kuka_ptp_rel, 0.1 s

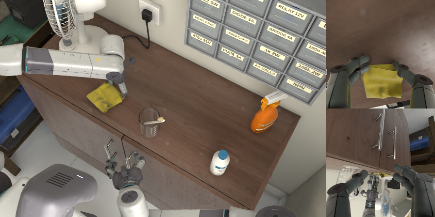R joints 90 25 -123 134 -6 -67 -4, 406 110 827, 57 59 -57, -77 63 -13, 55, tips 0 -37 145, 12 36 146, -12 36 147. L joints 117 50 -117 104 93 -73 116, 627 295 818, 1 4 -100, -42 -90 -4, 52, tips 0 35 146, 12 -33 147, -12 -33 147. Torso joints 170. Camera 118 -215 1950, 41 25 -88, 53 -85 1

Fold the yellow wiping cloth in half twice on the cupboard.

R: GRIP(55.7)
L: PTP_REL {A1 0.03, A2 0.45, A3 -0.03, A4 0.25, A5 -0.14, A6 -0.04, A7 -0.17}
L: GRIP(50.8)
L: SET_thumb({thumb_x 0.0, thumb_y -1.0, thumb_z 0.5})
